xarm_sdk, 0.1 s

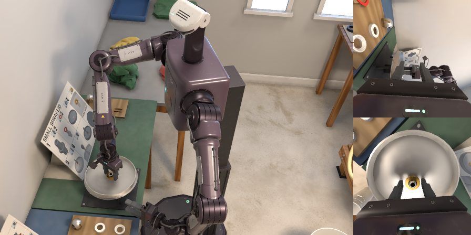R 394 9 100, 0 0 -100, 63 -78 0, 48. L 347 228 160, 74 -67 0, 0 0 100, 41. Base. Camera 440 1072 1476, -22 -69 -69, -97 25 5
right.set_servo_cartesian([393.8, 8.7, 99.7, 179.9, -0.1, 38.8])
right.set_gripper_position(372)
left.set_servo_cartesian([347.5, 228.0, 160.5, 89.9, 0.1, 47.8])
left.set_gripper_position(316)
base.move(0.0, 0.0, 0.0)

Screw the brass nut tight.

right.set_servo_cartesian([394.4, 7.5, 99.8, 179.9, 0.1, 65.0])
left.set_servo_cartesian([347.4, 227.3, 160.4, 89.9, 0.0, 47.7])
